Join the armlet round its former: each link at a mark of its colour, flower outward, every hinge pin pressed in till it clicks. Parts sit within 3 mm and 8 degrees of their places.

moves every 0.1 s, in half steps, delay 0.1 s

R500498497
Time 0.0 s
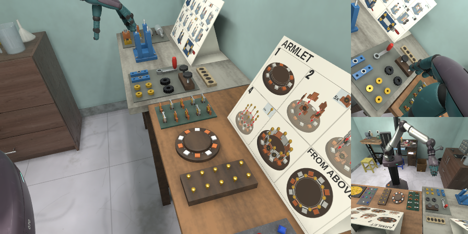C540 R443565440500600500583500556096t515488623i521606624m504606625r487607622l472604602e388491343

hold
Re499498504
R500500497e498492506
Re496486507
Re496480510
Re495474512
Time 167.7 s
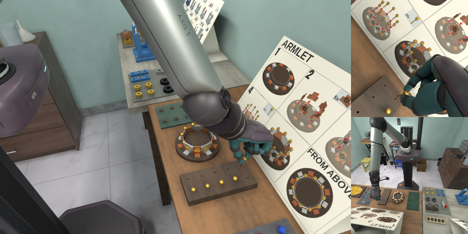C540 R528608345506599491584500554000t515537624i516556625m507544566r490541558l478540553e467475344

R359494603
R358500600
R378504583m500501498r500501499l500501499
R406510563
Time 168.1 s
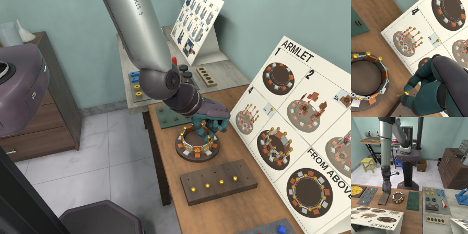C540 R507607362506599492584499554000t515537624i516556625m507544564r490541557l478541552e462470360

R442514537
R468516520t503515495r499501499
R487512506
hold
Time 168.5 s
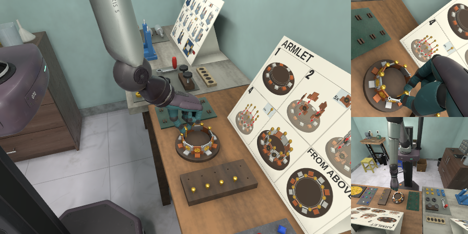C540 R497609368506599491584500554000t515537624i516556625m507545563r490542556l478542551e462471366

R498502499
hold
hold
R496504499
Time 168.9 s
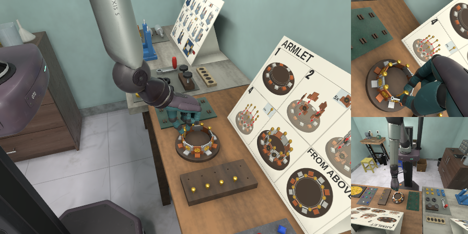C540 R497609368506599491584500554000t516537624i516556625m507545563r490542556l478542551e462471366

R495510496
R495514496
R497514497
R499512497
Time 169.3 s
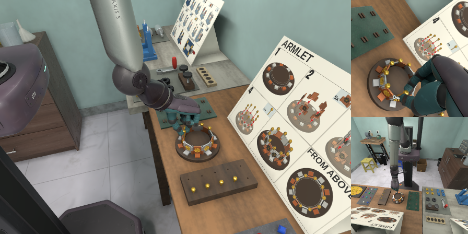C540 R497611368505599491584500554000t516537624i516556625m507545563r490542556l478542551e464473367

R498510499
R498510499
R498508499
R498506499
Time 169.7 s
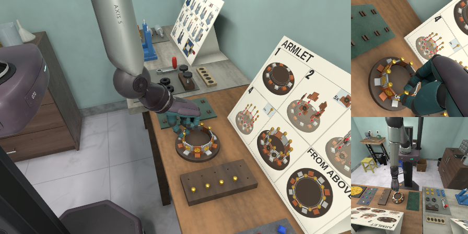C540 R497613368506599491584500554000t516537624i516556625m507545563r490542556l478542551e465475367

R498504499
hold
Rt501515495r500501500
R499500497
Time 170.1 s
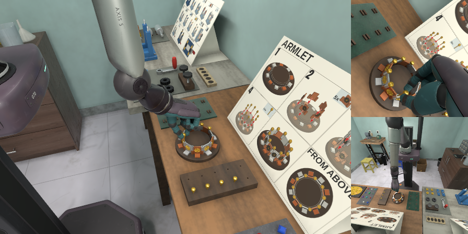C540 R497614368506599491584500554000t516537624i516556625m507545563r490543556l478542551e465476367

hold
hold
hold
hold
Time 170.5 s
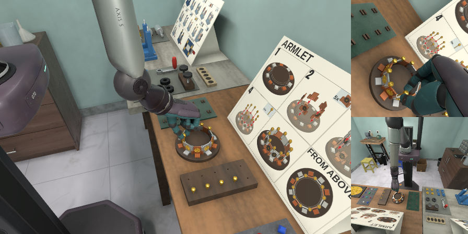C540 R497614368506599491584500554000t516537624i516557625m507545563r490543556l478542551e466476367

R499500497
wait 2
R499504497e503506510
R497508497e504512510
R496512499e506514511
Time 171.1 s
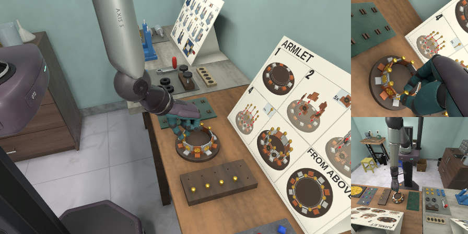C540 R497615368506599491584500554000t516537624i516557625m507545563r490543556l478542551e466477368

R496514499e509516506
R498512499
R499512497t500511497i502489496
Rt500504499i501496499
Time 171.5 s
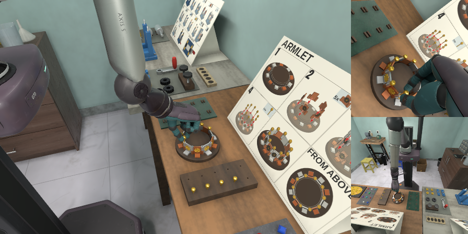C540 R497617368506599491584500554000t515537624i516557625m507545563r490543556l478542551e467479369

Rt500499500i500501500
Rt500497500i499503500
Rt500495500i499505500
Rt500493500i499508500m500499505r500498503l501498502
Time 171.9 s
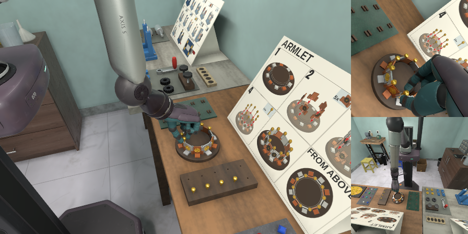C540 R497617368506599491584500554004t515533625i516560625m507545562r490543556l478542551e467479369

Rt500495500i499505500m500499504l500499503
Rm500499508r500498507l501498506
Rm500500505r500500504l500499504
Rm499501504r500500503
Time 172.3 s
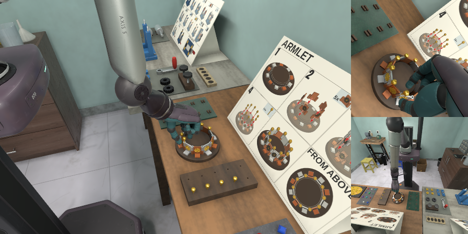C540 R497617368506599491584500554011t515529625i515565626m507543570r490541562l478540556e468479369

R498498499m499500502r500500502l500500502
R498494499m500500502r500500502
R498490499m500500502r500500502l501500502
R500484500m500500502r500500502
R503478503
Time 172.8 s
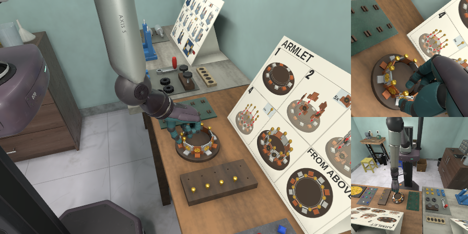C540 R497616368506599491584500554011t515528625i515565626m506544573r490541565l478539559e467478369

R509478506r500499501
R513480510
R515486510
R515492510
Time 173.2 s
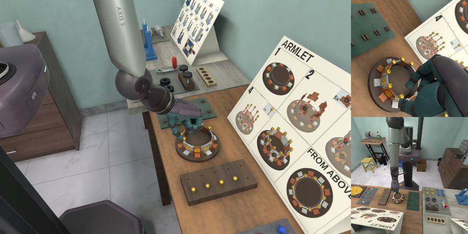C540 R498613369506599491584500554011t515528625i515565626m506543574r490540566l479539559e465475368

R510500506
R506506502
R503510499
R501514498
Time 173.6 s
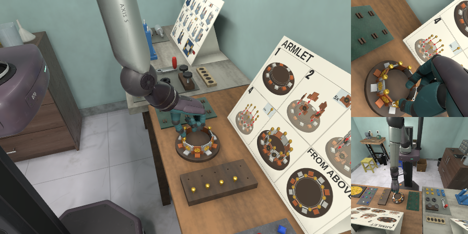C540 R500613370506599491584500554011t515528625i515565626m506543574r490540566l479539559e465476369

R498516499
R496518499
R496522499
R497524497t501500500
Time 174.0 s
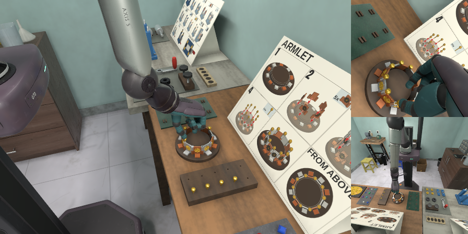C540 R500615370505599491584500554011t514529624i515565626m506543574r490540566l479539559e466478369

R499518497t501500500
hold
Rt502500500
hold
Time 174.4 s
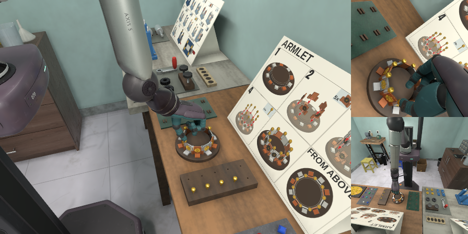C540 R500617370505599491584500554010t514529624i515565626m506543574r490540566l479539559e467479369

hold
R498502499t502500501
R499492497501498498500
R506478490501494498500
R516466476501488498500t502500501
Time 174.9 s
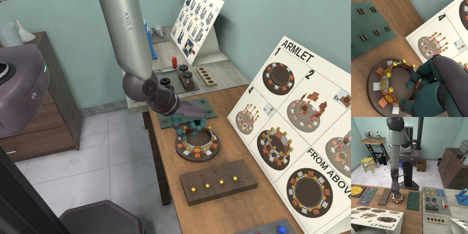C540 R500616370506599491584500554010t515529625i515565626m506543574r490540566l479539559e467478369

R537468450501474498500t501500500
R558478426500460500500t499500500
R576488403500450500500e519512387
R585494390500444500500e525528405
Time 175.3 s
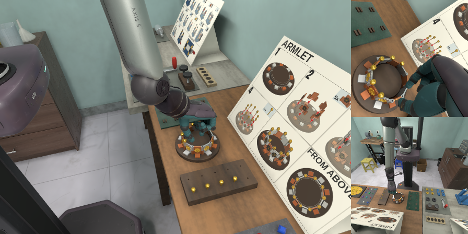C540 R509612361508599493572499569010t515529625i515565626m506543574r490540566l479539559e467476354

R586498383500442500500e531546428
R581500384500440500500
R567510398499448502500
R549522421497458501500
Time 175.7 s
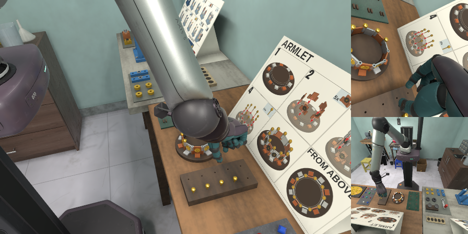C540 R523612343510599496547499588010t515529625i515565626m506543574r490540566l479539559e472484343

R530530452497474501500
R514528476
R506520490500494500500
hold
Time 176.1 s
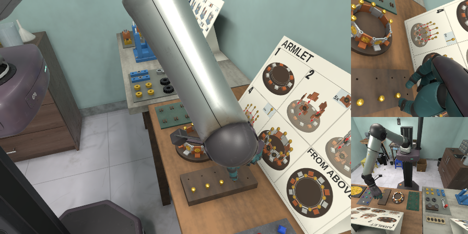C540 R527616337510599496537500593010t515529625i515565626m506543574r490540566l479539559e476491340

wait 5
R497498501
hold
hold
R499506502
R499514502500502500500
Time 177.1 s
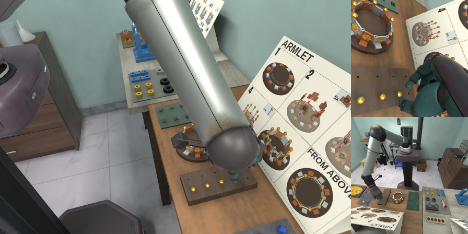C540 R527617337510599496536500593010t515529625i515565626m506543574r490540566l479539559e476492340

R499522502
R497524501
R497520501
R497516501
